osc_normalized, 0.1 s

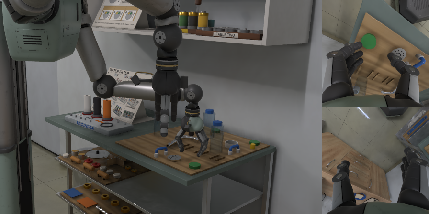R 468 -303 320, 0 0 -100, 0 100 0, 126, tips 0 -75 145, 23 74 147, 0 74 147, -23 74 147. L 566 171 76, 1 0 -100, -94 33 -1, 60, tips 0 39 145, 23 -38 146, 0 -38 147, -23 -38 146. Base. Camera 492 -1334 614, -4 97 -23, 100 4 2

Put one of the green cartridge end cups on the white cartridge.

[0.000, 0.000, 0.000, 0.000, 0.000, 0.000, -1.00, 0.000, 0.000, 0.000, 0.000, 0.000, 0.000, 0.000, 0.000, 0.000, 0.000, 0.000, 0.000, 0.032, -0.037, -0.038, -0.009, 0.001, -0.005, 0.04, 0.000, 0.000, 0.000, 0.000, 0.000, 0.000, 0.000, 0.000, 0.000, 0.000, 0.000, 0.000, 0.000, 0.000, 0.000]
